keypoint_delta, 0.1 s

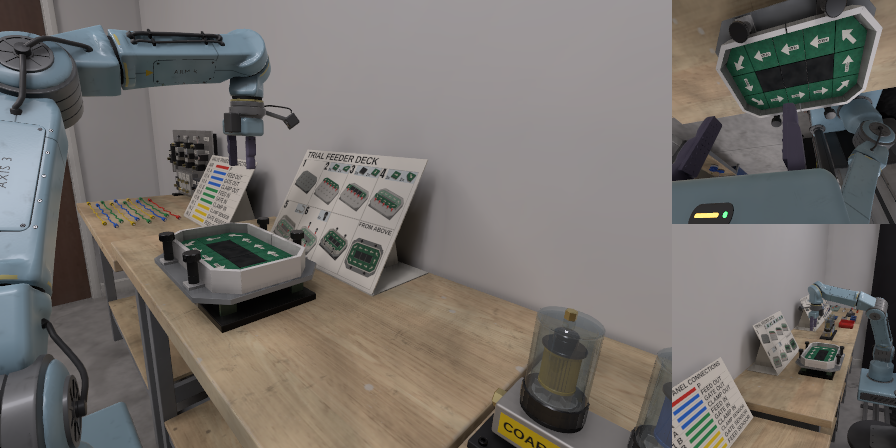R -174 63 708, -1 100 0, 65 0 -76, 72. Base. Camera 315, 1 26 97, 100 -2 0

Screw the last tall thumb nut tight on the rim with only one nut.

done
